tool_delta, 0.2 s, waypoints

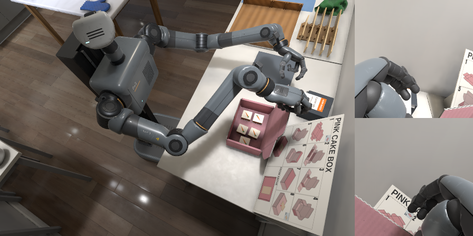R 303 662 334, 38 91 -18, 83 -42 -37, 41, tips 17 18 123, 26 76 125, 6 76 124, -13 40 67. L 388 776 554, -21 50 -84, -97 0 25, 47, tips 17 -15 123, 26 -78 124, 6 -78 124, -13 -40 67. Base. Camera 1768, -15 89 44, 99 17 0

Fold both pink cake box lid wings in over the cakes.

R500488526500501499500t500500500i500500500m500500500r500500500 L500500499500500500501t500500500i500500500m500500500r500500500 B500500500
